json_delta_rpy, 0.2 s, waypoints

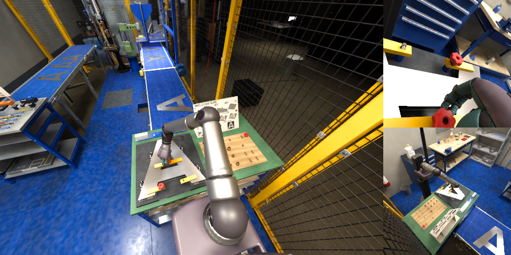R 498 156 92, 0 0 -100, -85 52 0, 34, tips 15 23 124, 23 72 125, 6 71 125, -10 41 57, -21 41 52. Base. Camera 21 131 896, 66 -20 -72, -29 -96 0

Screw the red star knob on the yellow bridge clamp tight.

{"arm": {"position": {"x": -0.1, "y": 0.4, "z": 1.0}, "rotation": {"roll": 0.3, "pitch": 0.0, "yaw": -46.6}, "grip": 0.19, "thumb": {"thumb_x": 4.1, "thumb_y": 35.7, "thumb_z": -14.5}, "index": {"index_x": -1.9, "index_y": -19.0, "index_z": -6.0}, "middle": {"middle_x": -0.1, "middle_y": -15.7, "middle_z": -6.3}, "ring": {"ring_x": -0.5, "ring_y": 0.5, "ring_z": -0.6}, "little": {"little_x": 0.6, "little_y": -0.8, "little_z": 0.9}}, "base": {"forward": 0.2, "left": -0.6, "turn_left": 0.0}}
